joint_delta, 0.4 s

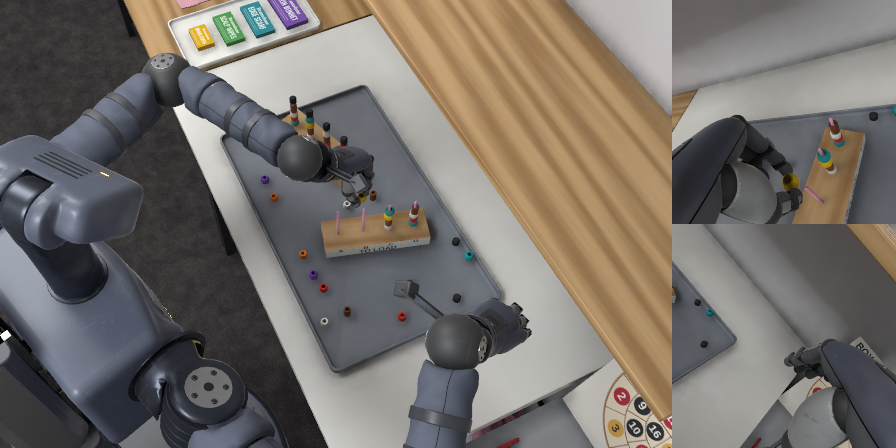R joints 70 92 -47 122 84 -78 31, 440 -400 253, 0 0 -100, 100 0 0, 96, tips 15 -12 123, 21 106 124, 4 106 125, -13 107 122, -28 104 102. L joints 86 16 -84 102 49 -90 98, 546 -42 152, 4 -19 -98, -98 -18 0, 6, tips 15 -32 125, 15 -60 126, 7 -44 67, -10 -41 60, -21 -41 54. Torso joints 629. Camera -8 -575 1301, 35 38 -85, 73 -68 -1

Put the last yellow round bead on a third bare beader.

R500500500501500500501500 L483493488499471512515494t500491498i501509498m500501500r500500500l501500500
